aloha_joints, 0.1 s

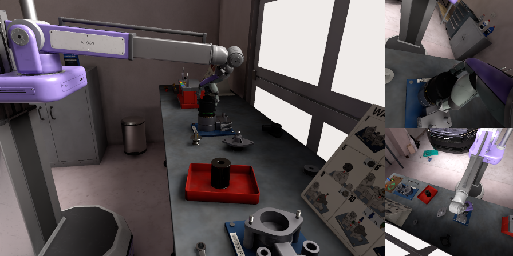R joints -3 84 273 22 -114 -140, 698 85 137, 0 0 -100, -84 54 0, 65, tips 15 6 123, 24 86 123, 6 86 123, -8 28 64, -17 31 56. Torso joints 714. Camera 596 -965 431, 3 93 -37, 100 -3 0
[-0.050, 1.470, 0.273, 0.392, -1.988, -2.450, 0.70, 0.015, 0.006, 0.123, 0.024, 0.086, 0.123, 0.006, 0.086, 0.123, -0.008, 0.028, 0.064, -0.017, 0.031, 0.056, 0.714]

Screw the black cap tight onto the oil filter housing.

[-0.054, 1.461, 0.275, 0.378, -1.989, -2.477, 0.54, 0.017, 0.033, 0.118, 0.022, 0.071, 0.123, 0.006, 0.071, 0.121, -0.008, 0.029, 0.062, -0.016, 0.031, 0.058, 0.714]
